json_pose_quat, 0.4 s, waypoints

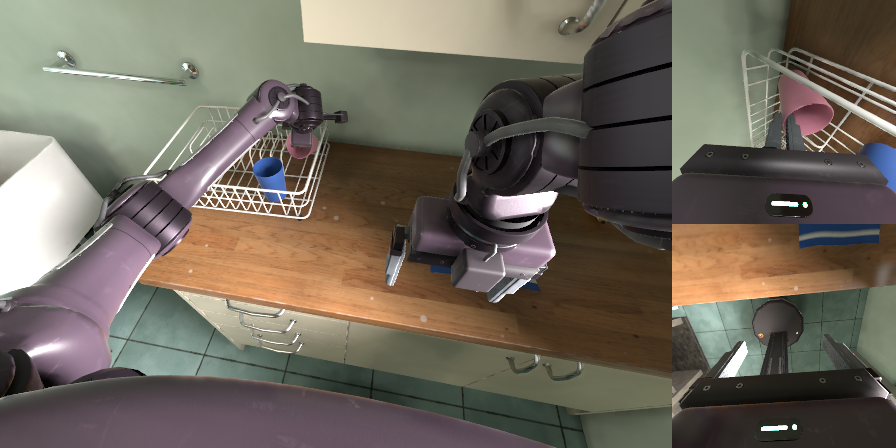R 296 -85 299, 0 0 -100, 0 -100 0, 110. L 761 228 131, 61 30 -74, -75 -10 -66, 6. Camera 128 13 622, 58 10 -81, 18 -98 0
{"right": {"position": [0.296, -0.085, 0.299], "rotation": [0.000, 1.000, -0.001, -0.001], "gripper": 0.110}, "left": {"position": [0.761, 0.228, 0.131], "rotation": [0.329, -0.724, 0.587, -0.153], "gripper": 0.006}}

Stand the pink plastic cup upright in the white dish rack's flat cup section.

{"left": {"position": [0.762, 0.228, 0.134], "rotation": [0.363, -0.705, 0.581, -0.183], "gripper": 0.005}}
